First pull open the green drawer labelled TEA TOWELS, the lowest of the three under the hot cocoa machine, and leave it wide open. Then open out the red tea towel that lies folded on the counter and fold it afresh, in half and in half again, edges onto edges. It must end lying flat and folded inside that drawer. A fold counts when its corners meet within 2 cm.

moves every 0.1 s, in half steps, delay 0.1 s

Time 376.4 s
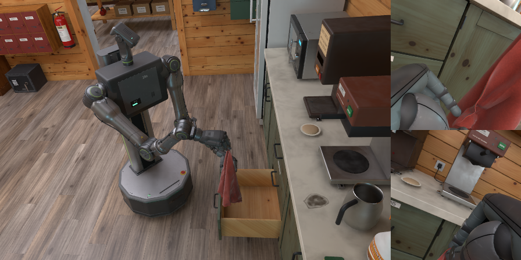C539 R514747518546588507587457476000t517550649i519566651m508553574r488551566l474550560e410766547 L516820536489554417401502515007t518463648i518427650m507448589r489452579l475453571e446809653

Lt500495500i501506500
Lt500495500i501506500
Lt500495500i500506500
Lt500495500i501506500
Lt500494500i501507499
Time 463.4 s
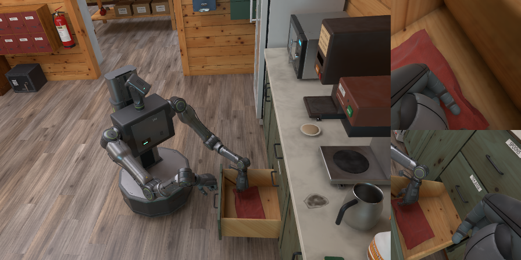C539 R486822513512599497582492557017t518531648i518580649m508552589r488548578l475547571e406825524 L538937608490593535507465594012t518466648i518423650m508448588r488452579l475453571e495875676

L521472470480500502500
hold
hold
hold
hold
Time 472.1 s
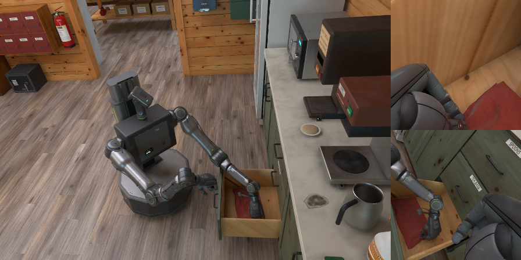C539 R486822513512599497582492557017t518531648i518580649m508552589r488548578l475547571e409830519 L555946544500600504496496600000t518453649i520438650m508448579r489452571l475451564e504875630

L499496496502500500500t502485494i503515494m500500501r500500501l501501501
L498496490504500499500t500504498i499495499m500500507r500501505l501502503
L499496484506500501500t499517499i497481499m500499509l500502507
L499498482506500501500t499519500i497479500m500500508l500501505
L500498480506500501500i498483500m500500503r500500502l500500504
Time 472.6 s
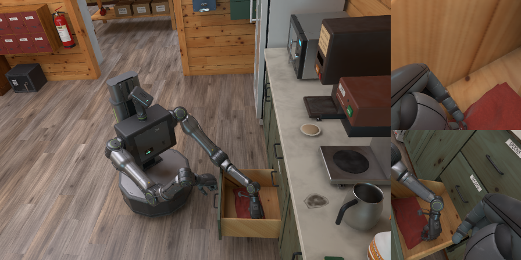C539 R486822513512599497582492557017t518531648i518580649m508552589r488548578l475547571e409830519 L555946543500600506496494600007t518462648i519427649m508448585r489453574l475454568e505872627

L501496482506500499500t500505500i499494500m500500502r500500502
L499496486i500499500m500500501r500500503
Li500501500l500500501
Lr499500502
hold
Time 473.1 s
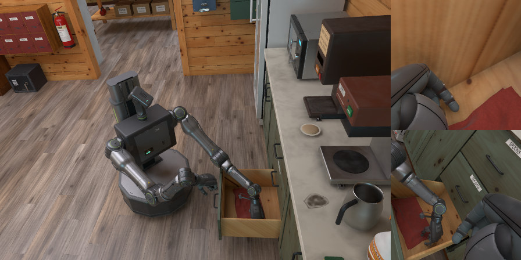C539 R487822513512599497582492557017t518531648i518580649m508552589r488548578l475547571e409830519 L555946540500600509496491600021t518471648i518417649m508448588r489453578l475454571e505867622

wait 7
L496496503
hold
hold
L498496502
hold
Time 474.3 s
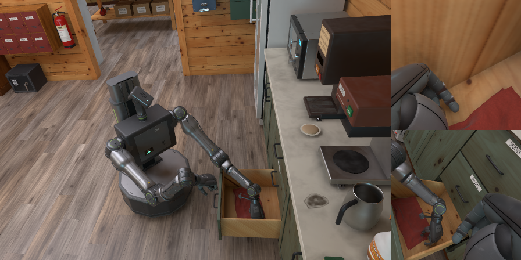C539 R486822513512599497582492557017t518531648i518580649m508552589r488548578l475547571e409830519 L555946540500600509496491600021t518471648i518417649m508448588r488453578l474454571e505868622

hold
L498500502
L498506502
L498512502
L496512501
L496508503
hold
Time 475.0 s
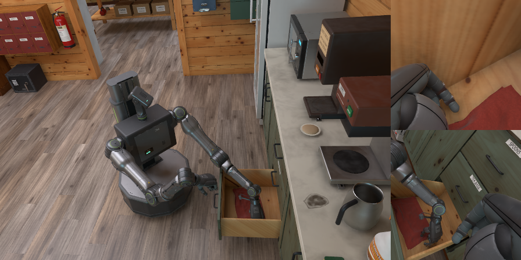C539 R486822513512599497582492557017t518531648i518580649m508552589r488548578l475547571e409830519 L555948540500600509496491600020t518471648i518418649m508448588r488453578l474454571e505866621

L497504505
hold
L497504505
Li500498501
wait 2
L495490507t500499500i499500500
L495478507t500496500i500504500
R498498500 L496474513498500500500
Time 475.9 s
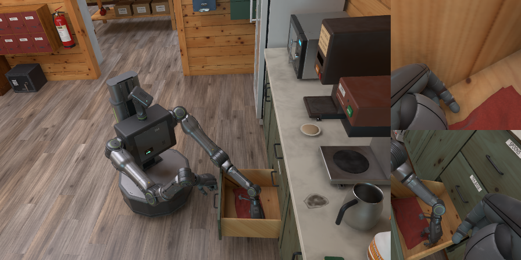C539 R486822513512599497582492557017t518531648i518580649m508552589r488548578l475547571e409830519 L555948540500600509496491600020t518471648i518418649m508448588r488453578l474454571e505867622

L496472519492500500500t500496500i500504500
L495482527488500500500t500499500
L494492532486500501500t501492498i501508498m500500498r500499498l501500498
L493500528486500501500t500499500i500501500m499500500r500499500l501500500
L494506523488500500500t500497499i500504499l501500500
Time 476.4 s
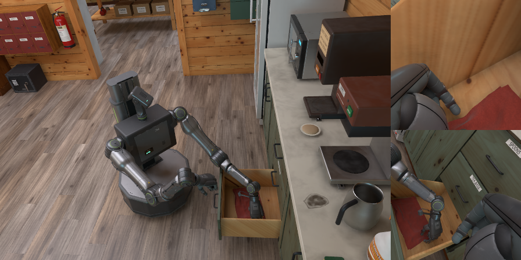C539 R486822513512599497582492557017t518531648i518580649m508552589r488548578l475547571e409830519 L555945543500600503496497600008t519464647i519427648m508448587r488452577l475454570e504876632

L495512517t500493498i501508498m500500497r500500498l500499498
L498516511t499502501i499499501m500500501r500500501l500500501
L499518504i499494501l500500501
L498518502
L498512500t500501500
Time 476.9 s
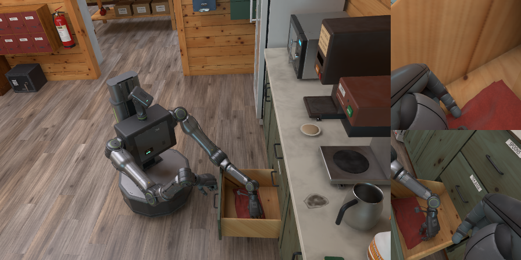C539 R486822513512599497582492556017t518531648i518580649m508552589r488548578l475547571e409830519 L554947546500600499496501600008t518464648i518426649m507448588r488452578l475453571e503879635

hold
L498504502
hold
Li499499501
Lt500497500i500501500m500500499r500500499l500500499
Lt501493499i501505499m500500496r500500497l500500497
Lr500500496l501500497
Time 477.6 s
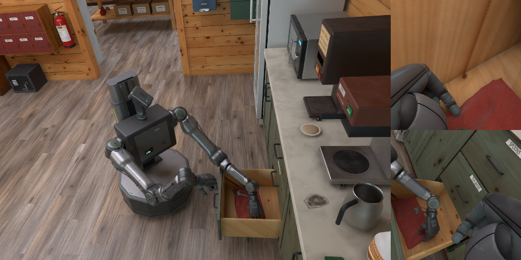C539 R486822513512599497582492557017t518531648i518580649m508552589r488548578l475547571e409830519 L554949546500600498496502600008t518463647i519426649m507448587r488452578l474453570e503878634

Lt500497499i500502499m500500496l501499497
Li500499500m500500496r500500497l501499497
Lt499501501i499498501r500499497
Lt500500501m500500499r500499499
L497502505t500494499i500505499
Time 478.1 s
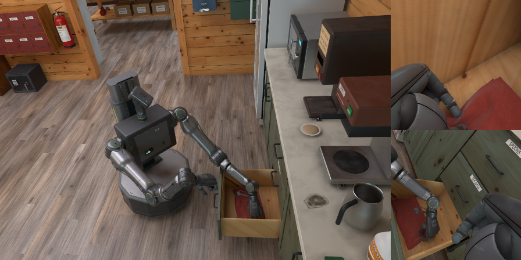C539 R486822513512599497582492557017t518531648i518580649m508552589r488548578l475547571e409830519 L554949546500600498496502600004t518460647i519428648m508448582r488451573l475452566e503878634

L497502507t501485495i502514495m500500498r500499498l500500499
L498502509t502481494i503518494m500500496r500499497l500500497
L498500509
L498498511m500500497r500499497l500499497
L498498511t501487495i502513495m500500497r500499497
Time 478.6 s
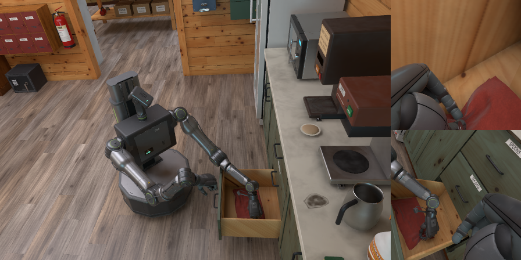C539 R486822513512599497582492557017t518531648i518580649m508552589r488548578l475547571e409830519 L554949547500600498496502600000t519452646i520435647m508447578r488450570l474452563e503879636

L500500510t501486495m500499497l500499498
L500500510r499499498
L500500510i502514495l500499499
L498500511m500500499
Lt502486495
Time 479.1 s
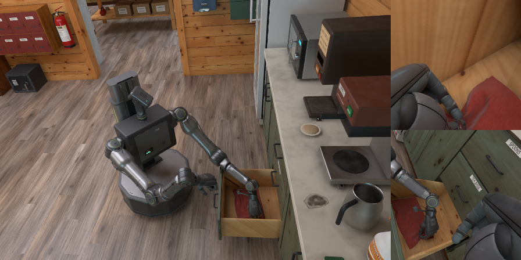C539 R486822513512599497582492557017t518531648i518580649m508552589r488548578l475547571e409830519 L554949548500600498496502600000t518452646i520435647m508446575r488449567l474450561e503881637

Lt502485494i503515494
L498500502
L498498502
L498492502
L498486502
L498480500
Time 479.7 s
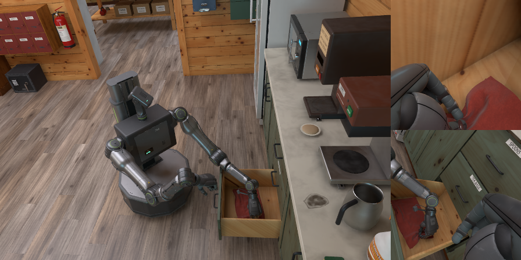C539 R486822513512599497582492557017t518531648i518580649m508552589r488548578l475547571e409830519 L554948549500600498496501600000t519452646i521435647m508447575r488449567l474450561e502881638

L500476500
hold
hold
L498494500
hold
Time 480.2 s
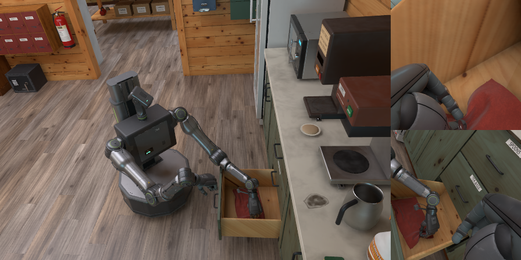C539 R486822513512599497582492557017t518531648i518580649m508552589r488548578l475547571e409830519 L554946549500600499496501600000t519452646i521435647m508447575r488449567l474450561e503881639

hold
hold
hold
hold
L500496498
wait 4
L499490496
L498482492
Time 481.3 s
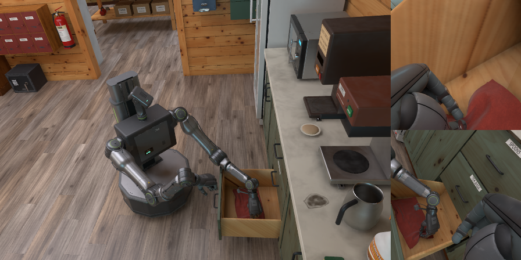C539 R486822513512599497582492557017t518531648i518580649m508552589r488548578l475547571e409830519 L554946549500600499496501600000t519452646i521435647m508447575r488449567l474450561e503881639

L498474488
L498470488
L498470488
L498472488
hold
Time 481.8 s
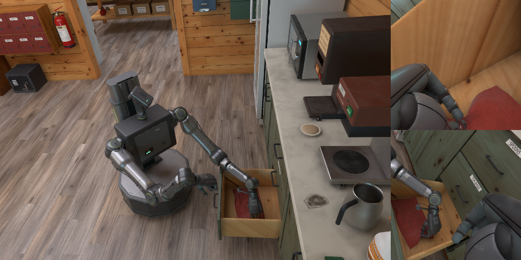C539 R486822513512599497582492557017t518531648i518580649m508552589r488548578l475547571e409830519 L554941546500600499496501600000t519452646i521435647m508447575r488449567l474450561e503880637

L499486494
L498492498
hold
hold
hold
L500500488
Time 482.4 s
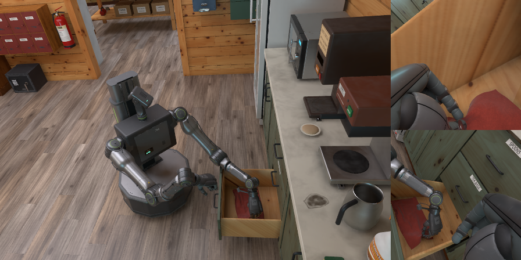C539 R486822513512599497582492557017t518531648i518580649m508552589r488548578l475547571e409830519 L554940546500600499496501600000t519452646i521435647m508447575r488449567l474450561e503880637

L499502476
L499504465
L501504461502498498500
L501506463
L500504467
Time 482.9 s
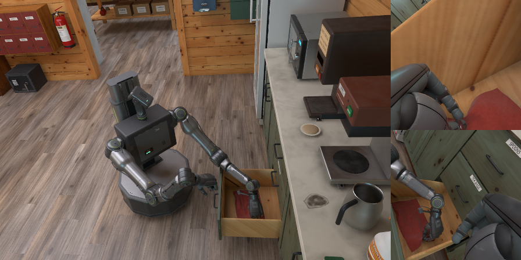C539 R486822513512599497582492557017t518531648i518580649m508552589r488548578l475547571e409830519 L554941541500600499496501600000t519452646i521435647m508447575r488449567l474450561e504877632

L498502492
L498500521502500500500
L496498545
L497498558
L498498562500502502500
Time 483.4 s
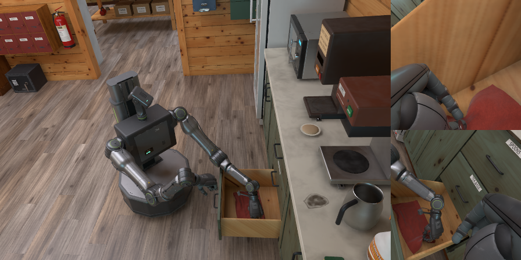C539 R486822513512599497582492557017t518531648i518580649m508552589r488548578l475547571e409830519 L554942543500600500495500600000t519452646i521435647m508447575r488449567l474450561e503878633

L498500564
L500500563503504504500
L498498562505504505500
L498498562507504507500
L499498561507504507500
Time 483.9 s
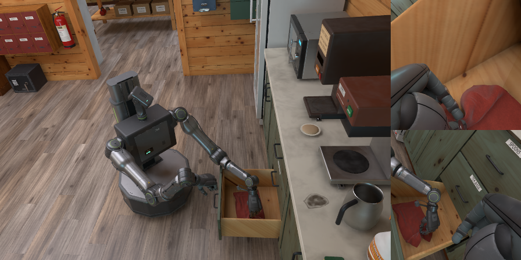C539 R486822513512599497582492556017t518531648i518580649m508552589r488548578l475547571e409830519 L554942553499600501497499600000t519452646i521435647m508447575r488449567l474450561e503882642

L499498559507504507500
L500496551507502507500
L499498539
hold
hold
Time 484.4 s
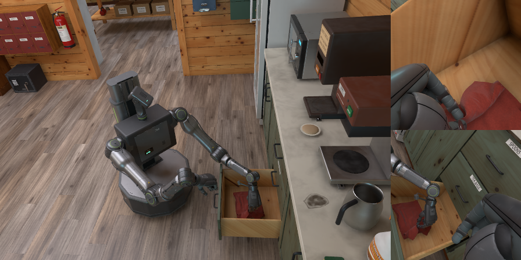C539 R486822513512599497582492557017t518531648i518580649m508552589r488548578l475547571e409830519 L553942564495600506499494600000t519452646i521435647m508447575r488449567l474450561e505884650

hold
hold
L499494518500502502500
L499492539501504504500
L499490557503504506500
L498492564503504506500
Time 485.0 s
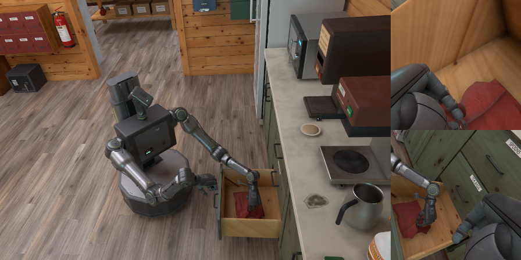C539 R486822513512599497582492557017t518531648i518580649m508552589r488548578l475547571e409830519 L553942566494600506499494600000t519452646i521435647m508447575r488449567l474450561e505885652

L496492566502502502500
L497494568504500497500
L497494568503498495500
L496496566505498495500
L496498566506500497500
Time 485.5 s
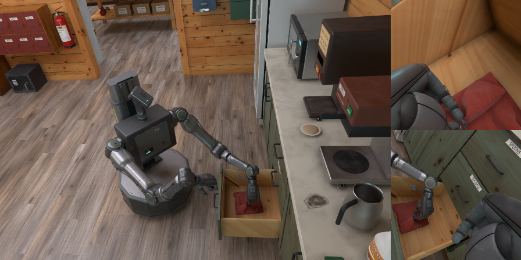C539 R486822513512599497582492557017t518531648i518580649m508552589r488548578l475547571e409830519 L553941580494599508500492600000t519452646i521435647m508447575r488449567l474450561e505888666

L496500566508500498500
L498502564508500500500
L497502558508500500500
L500502541
hold
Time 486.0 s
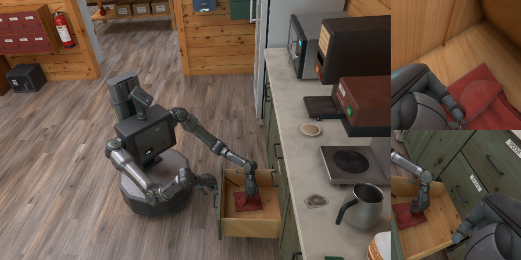C539 R486822513512599497582492557017t518531648i518580649m508552589r488548578l475547571e409830519 L552941592494599513500487599000t519452646i521435647m508447575r488449567l474450561e505889675

hold
hold
hold
hold
hold
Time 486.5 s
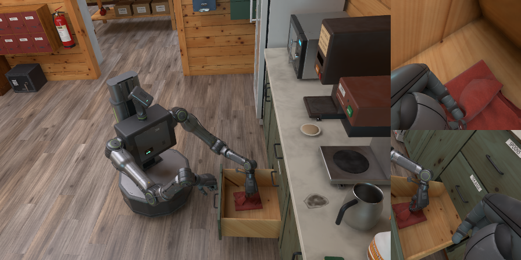C539 R486822513512599497582492557017t518531648i518580649m508552589r488548578l475547571e409830519 L552941594494599514500486599000t519452646i521435647m508447575r488449567l474450561e505889676

L498504511502500500500
L496514519504500499500
L495522525506500499500
L495524525506500499500
L495518517
hold
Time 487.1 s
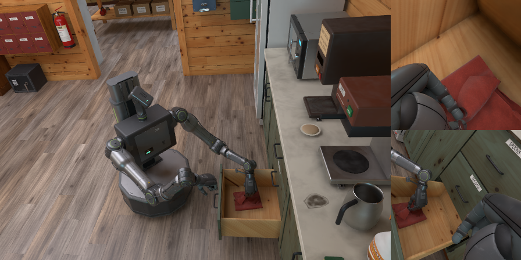C539 R486822513512599497582492557017t518531648i518580649m508552589r488548578l475547571e409830519 L552945598495599516500484599000t519452646i521435647m508447575r488449567l474450561e503891678

hold
hold
hold
L501498504
L499498506t500492497i500508497m500500502r500501502l501501502
L500498510t499505500i498495500m500501505r501503504l501502506
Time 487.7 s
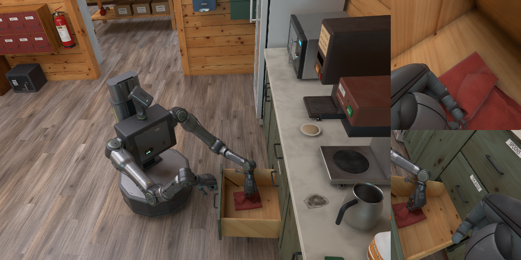C539 R486822513512599497582492557017t518531648i518580649m508552589r488548578l475547571e409830519 L552946599495598517500483599000t519453646i520435647m508447575r488449567l474450561e503891678

L500498510t499515502i498486502m500503510r500502510l501502506
L500496510t499517502i498484502m500501510r500501508
L500496510t500512502i499489502l500500502
Lt500504500i499496500m500500503r500500503l500500502
L499494504m499500502l500500502
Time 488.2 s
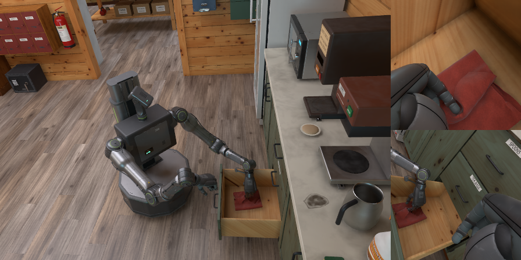C539 R486822513512599497582492557017t518531648i518580649m508552589r488548578l475547571e409830519 L552946601495598517500483599016t518469648i518420649m508448587r488452577l474452567e503891680

L500482500
L500468498l501500501
L500456492504500499500
L499452486508500500500i500501500l501501501
L499456476510502500500
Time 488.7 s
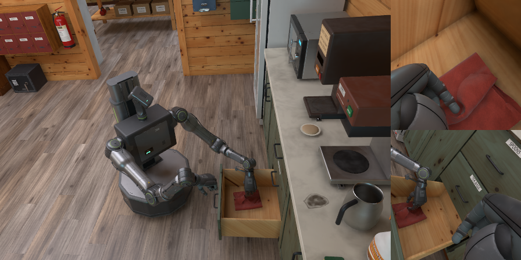C539 R486822513512599497582492557017t518531648i518580649m508552589r488548578l475547571e409830519 L552941600495598518500482598016t518468648i518420649m507448588r488452579l475453570e505890680

L499462472512502500500l500501501
L497474476510500500500
hold
hold
hold
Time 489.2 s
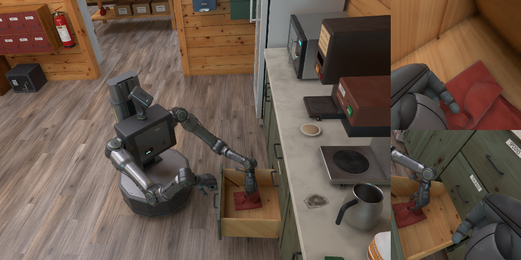C539 R486822513512599497582492557017t518531648i518580649m508552589r488548578l475547571e409830519 L552936597495597524500476597016t518468648i518420649m507448588r488452579l474454571e506888673

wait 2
Lt505498501i500495501m500500502
Lt533482497i499474500m500500517r500501506l501500502
Lt555460482i503444491m497465554r498492538l500501516
Lt554440463i508426474m496403551r493444563l491474548
Lt523433450i510439468m499380515r489391539l479424543
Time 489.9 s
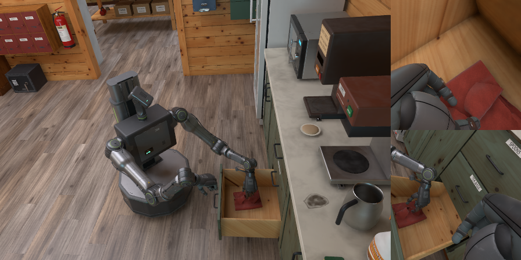C539 R486822513512599497582492557017t518531648i518580649m508552589r488548578l475547571e409830519 L552936596495597524500476597018t564442639i519378646m505433631r488451605l475455582e506888673

Lt494446456i510468478m501412482r489390497l478408514
Lt488471475i507488489m502464479r499433473l485434487
Lt494492494i502502502m501493494r502477482l496476486
Lt500510508i493527522m499526516r503504504l499497497
Lt492526516i489565534m499582518r504553525l502521511
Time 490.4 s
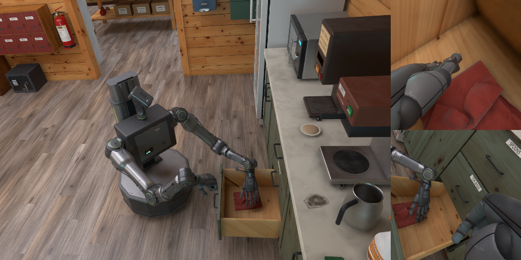C539 R486822513512599497582492557017t518531648i518580649m508552589r488548578l475547571e409830519 L552936596495597524500476597033t573380590i530334621m505325628r479330618l452361608e506888673

Lt477541515i491595525m501614478r507606504l513569509
Lt463550501i497577509m503589445r508604457l520588474
Lt464542490i501544497m502538448r506561436l516563452
Lt477526493i501512498m501507476l510521459
Lt491509496i500502499m501501493l504502483
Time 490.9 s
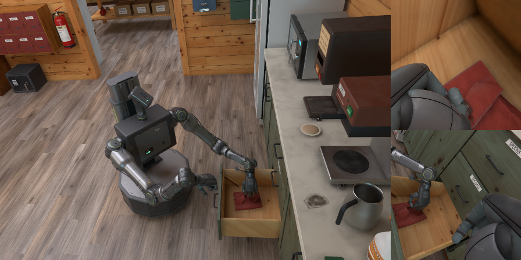C539 R486822513512599497582492557017t518531648i518580649m508552589r488548578l475547571e409830519 L552936597495597524500476597000t537435601i520435651m507447596r488451594l470453590e506888673

L500498500t498502499i500502499m501500497l501500494
L502502489t498502498i500505499m500500498
L504508469496500501500
L508516448494500499500i500502499
L510520435492500500500t499501499
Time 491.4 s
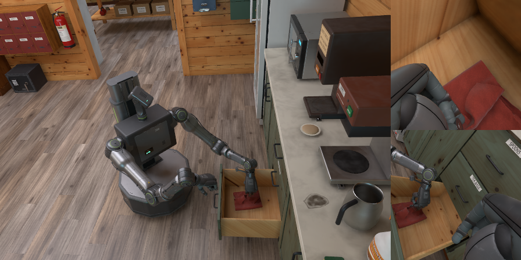C539 R486822513512599497582492557017t518531648i518580649m508552589r488548578l475547571e409830519 L552937594494597523500477597000t526447596i520443648m507448588r488452579l473454571e506888670

L510526437
L509532451494500499500
L503536475
L502536498498500498500
L497528519
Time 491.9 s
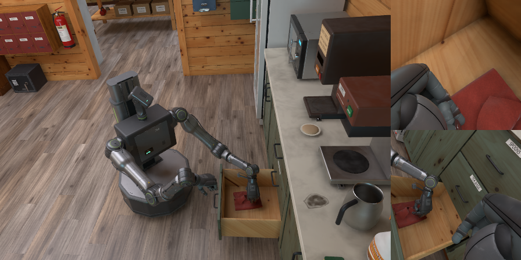C539 R486822513512599497582492557017t518531648i518580649m508552589r488548578l475547571e409830519 L554943584494598520500480598000t525448595i520443648m507448588r488452579l473454571e506887662

L496516531504500499500
L494508542
L495500546506500499500
L495498548506500499500
L495498548508500498500
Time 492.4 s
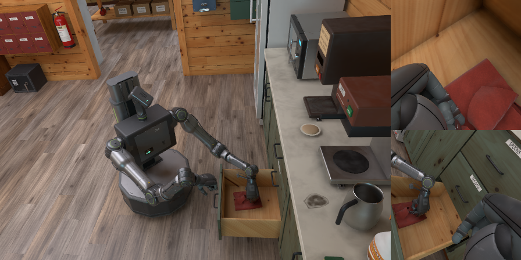C539 R486822513512599497582492557017t518531648i518580649m508552589r488548578l475547571e409830519 L553946591495598522500478598000t525448595i520443648m507448588r488452579l473454571e504889668

L495496548508500500500
L495496548512502500500
L495498548515502501500
L497498547516502501500
L496498545516500501500
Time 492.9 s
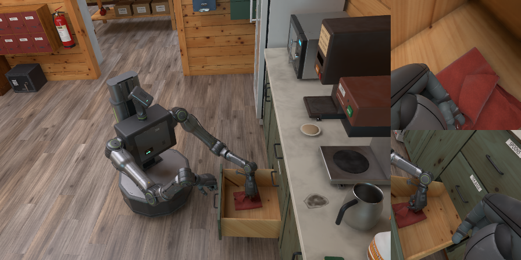C539 R486822513512599497582492557017t518531648i518580649m508552589r488548578l475547571e409830519 L552946600495596528501472596000t525448595i520443648m507448588r488452579l473454571e504890673

L497498547516500499500
L495498546516500499500
L495496546516500499500
L495488540516502501500
L498476531516502501500
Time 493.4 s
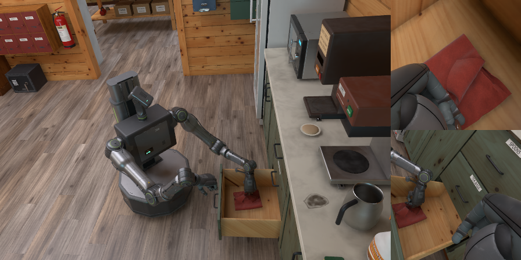C539 R486822513512599497582492557017t518531648i518580649m508552589r488548578l475547571e409830519 L552946610495592538501462592000t525448595i520443648m507448588r488452579l473454571e504890677

L499462516
L498450502
L500446492500500500500
L501444484496498499500
L501454482494500499500
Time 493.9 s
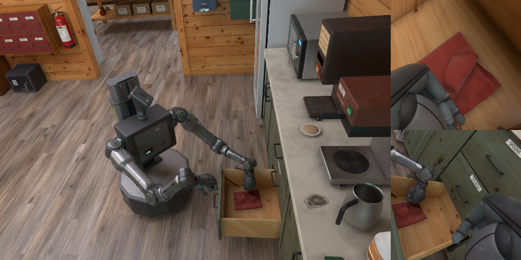C539 R486822513512599497582492557017t518531648i518580649m508552589r488548578l475547571e409830519 L551940612495590543502457590000t525448595i520443648m507448588r488452579l473454571e506889676

L499468486
hold
hold
hold
hold
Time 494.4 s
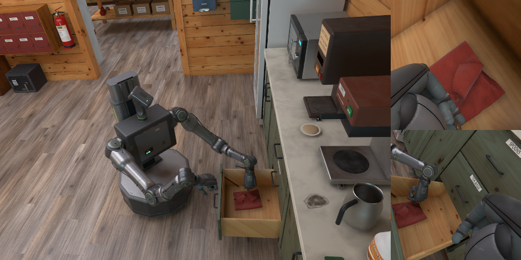C539 R486822513512599497582492557017t518531648i518580649m508552589r488548578l475547571e409830519 L552934610495591541502459591000t525448595i520443648m507448588r488452579l473454571e507887676

L499502484494494501500
L499506465490488500500
L498510449485482499500
L499512441483480497500
L500512437481478496500
L500512435479478496500
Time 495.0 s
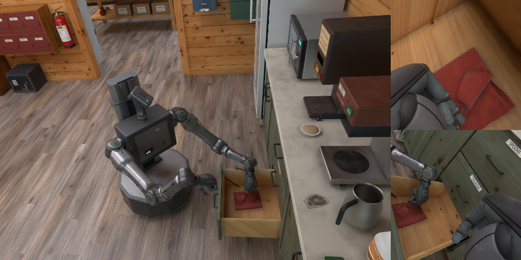C539 R486822513512599497582492557017t518531648i518580649m508552589r488548578l475547571e409830519 L551936602492594534493466594000t525448595i520443648m507448588r488452579l473454571e506888673

L500514435479478498500
L499516439479480498500
L499522453484484501500
L500528469488490502500
L499534484493494505500
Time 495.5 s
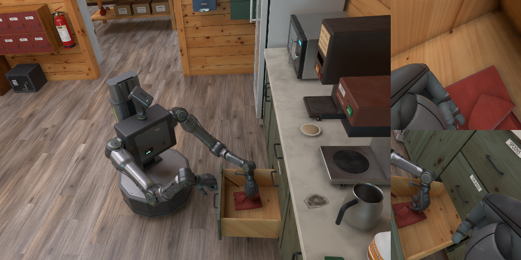C539 R486822513512599497582492557017t518531648i518580649m508552589r488548578l475547571e409830519 L552940590489597521481478596000t525448595i520443648m507448588r488452579l473454571e503890669

L498536492497498507500
L492530502498500509500
L487522505498502509500
L479512508496502511500
L475506509496502511500
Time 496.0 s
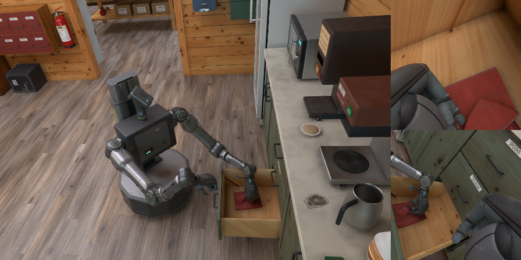C539 R486822513512599497582492557017t518531648i518580649m508552589r488548578l475547571e409830519 L550946589484597518481479596000t525448595i520443648m507448588r488452579l473454571e502891669

L474500511496502511500
L472498513496502509500
L473496517499500504500
L471496520500498500500
L472496522501498496500
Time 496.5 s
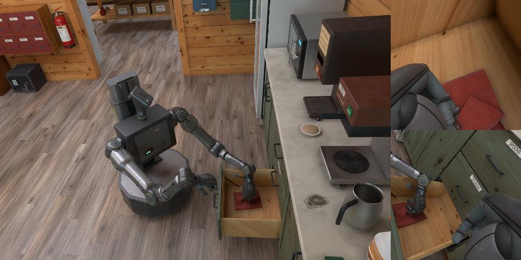C539 R486822513512599497582492557017t518531648i518580649m508552589r488548578l475547571e409830519 L545947591479596516483480597000t525448595i520443648m507448588r488452579l473454571e501893673

L472498522503498493500
L472498522503498493500
L472498522505498493500
L479496516503498495500
hold
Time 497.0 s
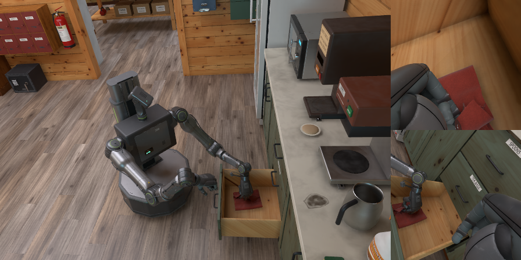C539 R486822513512599497582492557017t518531648i518580649m508552589r488548578l475547571e409830519 L540947595482597517481479596000t525448595i520443648m507448588r488452579l473454571e496896678

hold
hold
hold
hold
hold
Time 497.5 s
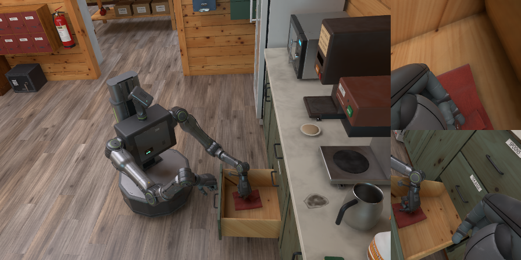C539 R486822513512599497582492557017t518531648i518580649m508552589r488548578l475547571e409830519 L539947596483597518480479596000t525448595i520443648m507448588r488452579l473454571e495897678

hold
L498500509504500499500
L495502515506500501500
L492502524510502500500
L492500530513502502500
L492500534513502502500
